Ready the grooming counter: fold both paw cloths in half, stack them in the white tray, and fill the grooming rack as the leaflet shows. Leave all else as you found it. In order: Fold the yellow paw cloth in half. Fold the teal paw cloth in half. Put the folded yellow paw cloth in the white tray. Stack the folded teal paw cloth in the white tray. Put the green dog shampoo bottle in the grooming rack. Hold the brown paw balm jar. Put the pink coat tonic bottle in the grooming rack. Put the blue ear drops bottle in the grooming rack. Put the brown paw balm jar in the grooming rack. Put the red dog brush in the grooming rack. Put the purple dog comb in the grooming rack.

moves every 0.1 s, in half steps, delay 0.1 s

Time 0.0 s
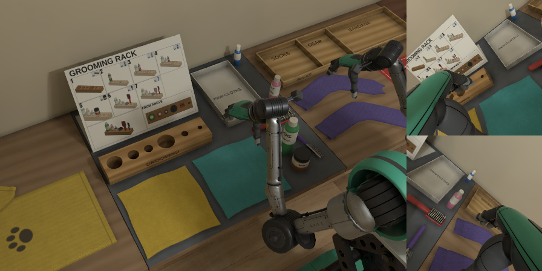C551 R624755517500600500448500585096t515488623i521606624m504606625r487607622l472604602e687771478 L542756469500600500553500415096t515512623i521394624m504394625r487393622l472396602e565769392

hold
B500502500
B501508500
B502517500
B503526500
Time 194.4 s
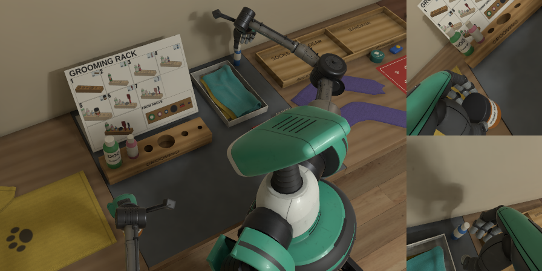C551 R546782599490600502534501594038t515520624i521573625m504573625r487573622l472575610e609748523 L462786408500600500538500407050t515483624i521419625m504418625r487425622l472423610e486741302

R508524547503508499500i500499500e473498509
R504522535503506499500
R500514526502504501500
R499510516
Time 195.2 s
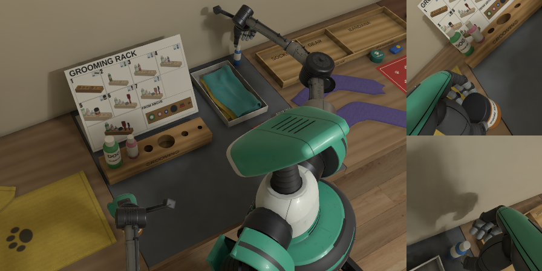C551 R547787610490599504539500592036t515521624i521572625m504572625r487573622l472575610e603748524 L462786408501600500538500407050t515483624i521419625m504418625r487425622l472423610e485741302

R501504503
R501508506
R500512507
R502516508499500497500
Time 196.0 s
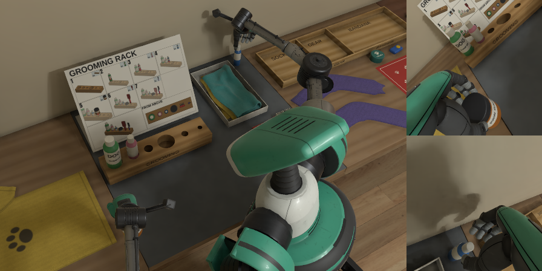C551 R548793612492600504539500592036t515521624i521572625m504572625r487573622l472575610e601749524 L462786408501600500538500407050t515483624i521419625m504418625r487425622l472423610e485741302

R500516500
R500510500
R500504500
hold
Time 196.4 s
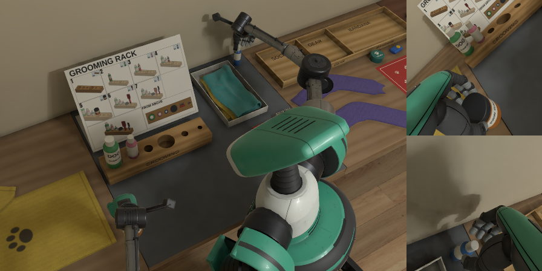C551 R548797612492600504539499592036t515521624i521572625m504572625r487573622l472575610e601750524 L462786408501600500538500407050t515483624i521419625m504418625r487425622l472423610e485741302

hold
R500500500
Rt500503500i500498500m500497500r500496500l500498500
R501500498t500502500i500499500m500499500r500495500l500495500
R504500498t500507499i500497500m500498500r500494500l500494500
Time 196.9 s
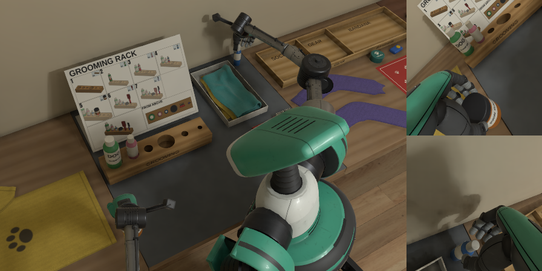C551 R548797612492600504539499592034t515522624i521571625m504571625r487572622l472574610e601750524 L462786408501600500538500407050t515483624i521419625m504418625r487425622l472423610e485741302

Rt500504500i500496500m500496500l500497500
Rt500504500i500496500m500495500r500494500l500495500
Rt500503500i500496500m500495500r500494500l500495500
Rt500503500i500496500m500495500r500494500l500495500
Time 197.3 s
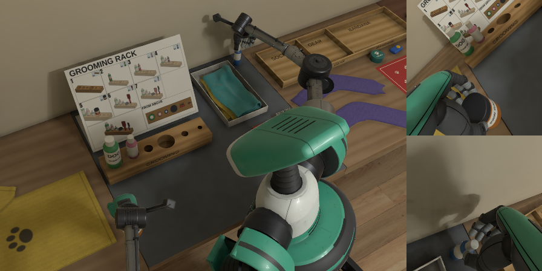C551 R548797612492600504539499592025t515527624i521567625m504567625r487565622l472568610e601750524 L462786408501600500538500407050t515483624i521419625m504418625r487425622l472423610e485741302

Rt500504500i500496500m500495500r500494500l500494500
Ri500496500m500495500r500494500l500494500
Rt499504500i500496500m500495500r500494500l500494500
Rt499504500i500496500m500495500r500494499l500494500
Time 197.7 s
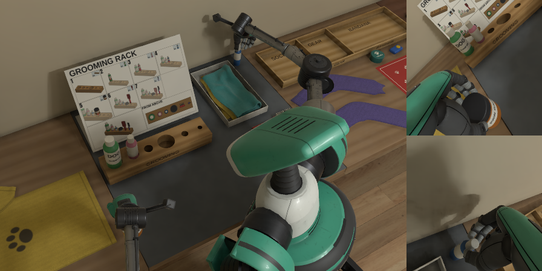C551 R548797612492600504539499592015t515531624i521562625m504560626r487557622l472560610e601750524 L462786408501600500538500407050t515483624i521419625m504418625r487425622l472423610e485741302

Rt500504500i500495500m500494500r500494499l500494500
Rt500499500i500495500m500499499l500495500
Rt500502500i500499500m500498499r501500500l501498499
Rt500508498i499498499m500498499
